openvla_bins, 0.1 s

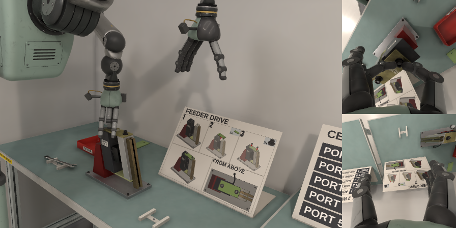R 89 -127 905, -6 96 28, -71 -24 66, 126, tips 0 -75 145, 23 74 147, 0 74 147, -23 74 147. L -223 50 1171, -5 96 28, 1 -28 96, 10, tips 0 15 129, 23 -81 144, 0 -12 130, -23 -86 142. Base. Camera 598, 6 -96 -28

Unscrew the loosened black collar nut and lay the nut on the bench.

128 128 128 128 128 128 255 128 128 128 128 128 128 128 128 128 128 128 128 128 128 128 128 128 128 0 128 129 128 128 128 128 128 126 129 128 128 128 128 128 128
